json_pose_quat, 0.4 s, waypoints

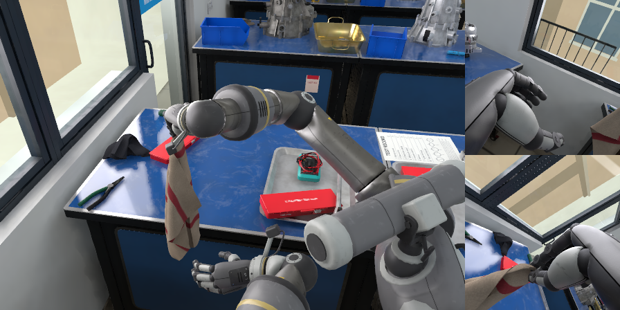R 771 -234 372, 14 -44 -89, 72 -57 40, 0, tips 14 30 105, 20 40 105, 5 40 105, -9 36 47, -18 35 42. L 650 -28 191, 62 -63 -47, -74 -67 -9, 50, tips 13 -8 105, 18 -70 106, 3 -71 105, -10 -71 102, -23 -72 92. Camera 502 497 845, 15 -81 -57, -98 -18 0
{"right": {"position": [0.771, -0.234, 0.372], "rotation": [0.238, 0.884, 0.401, -0.026], "gripper": 0.000, "thumb": [0.014, 0.030, 0.105], "index": [0.020, 0.040, 0.105], "middle": [0.005, 0.040, 0.105], "ring": [-0.009, 0.036, 0.047], "little": [-0.018, 0.035, 0.042]}, "left": {"position": [0.650, -0.028, 0.191], "rotation": [0.175, 0.774, -0.370, 0.483], "gripper": 0.050, "thumb": [0.013, -0.008, 0.105], "index": [0.018, -0.070, 0.106], "middle": [0.003, -0.071, 0.105], "ring": [-0.010, -0.071, 0.102], "little": [-0.023, -0.072, 0.092]}}

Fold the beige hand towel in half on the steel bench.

{"right": {"position": [0.771, -0.234, 0.371], "thumb": [0.014, 0.046, 0.099], "index": [0.018, 0.034, 0.103], "middle": [0.004, 0.035, 0.102], "ring": [-0.008, 0.035, 0.047]}, "left": {"position": [0.649, -0.028, 0.192], "rotation": [0.174, 0.774, -0.369, 0.485], "index": [0.018, -0.071, 0.105], "ring": [-0.010, -0.072, 0.102], "little": [-0.023, -0.073, 0.092]}}
